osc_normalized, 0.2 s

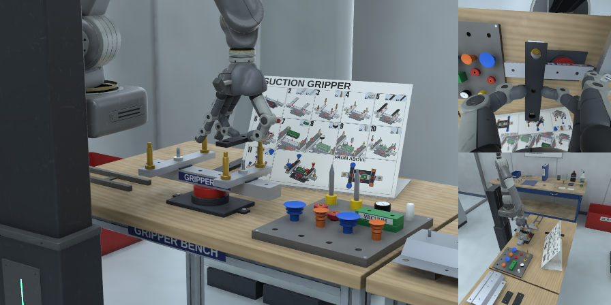R 298 -244 175, 0 -1 -100, 9 100 -1, 25, tips 0 -26 157, 30 103 173, 0 22 159, -30 95 176. Base. Camera -1139 -1152 555, 81 53 -24, 55 -84 -1

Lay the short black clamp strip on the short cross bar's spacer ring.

[0.000, -0.001, -0.066, -0.018, -0.005, 0.014, 0.87, 0.000, 0.000, 0.000, 0.000, 0.000, 0.000, 0.000, 0.000, 0.000, 0.000, 0.000, 0.000, 0.000, 0.000, 0.000]
